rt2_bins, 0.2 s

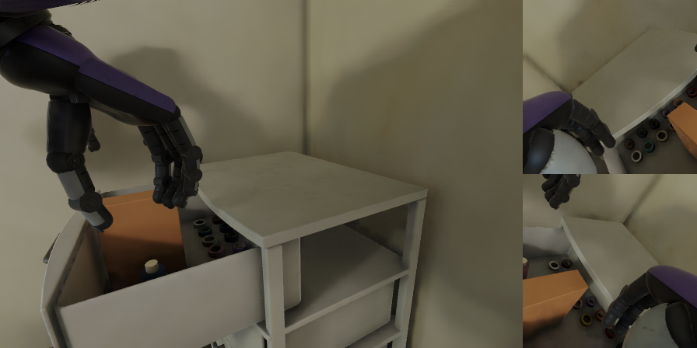R 636 173 1273, 2 1 -100, 98 -17 1, 74, tips 26 32 217, 37 133 219, 7 132 219, -22 133 213, -48 137 191. L 826 452 1341, 0 0 -100, -75 66 0, 102, tips 26 -18 218, 37 -146 220, 7 -146 219, -22 -147 213, -49 -150 191. Camera 394 -183 1418, 86 44 -28, 44 -90 -5

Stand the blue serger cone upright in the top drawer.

0 117 124 161 128 128 128 136 129 124 128 127 131 128 128 132 128 128 132 128 127 131 128 128 128 128 128 128 128 100 128 128 128 128 128 128 128 128 128 128 128 128 128 128 128
